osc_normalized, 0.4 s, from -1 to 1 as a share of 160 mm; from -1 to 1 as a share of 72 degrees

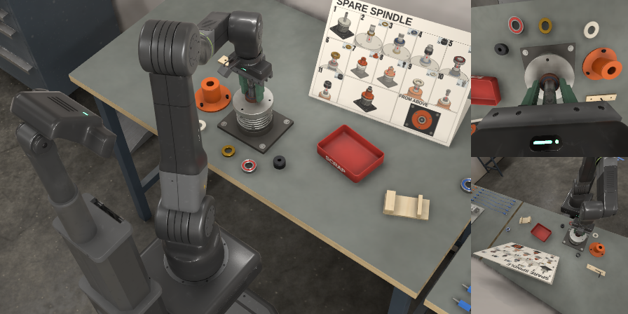R 464 128 135, 0 0 -100, 0 100 0, 41. Base. Camera -405 -671 1349, 43 45 -78, 64 -77 -9

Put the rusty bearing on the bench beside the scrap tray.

[0.001, 0.005, 0.186, -0.003, 0.000, 0.001, 0.97, 0.000, 0.000, 0.000]
